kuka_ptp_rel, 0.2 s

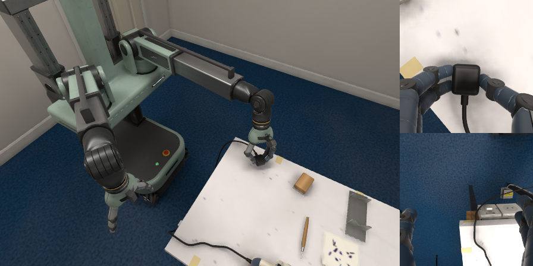R joints 30 108 164 0 -108 -120, 529 -451 874, 0 0 -100, 0 100 0, 126, tips 0 -75 146, 12 74 147, -12 74 147. L joints -13 96 274 9 -79 62, 782 -41 780, 25 -21 -95, -66 -76 0, 29, tips 0 23 144, 12 -24 146, -12 -24 146. Torso joints 429. Camera 827 -564 1524, -32 54 -78, 86 51 0

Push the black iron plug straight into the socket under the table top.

R: PTP_REL {A1 0.32, A2 -0.15, A3 1.0, A4 0.73, A5 -0.09, A6 -0.59}
L: PTP_REL {A1 -0.09, A2 0.24, A3 -0.1, A4 -0.04, A5 -0.22, A6 0.13}
L: GRIP(14.9)
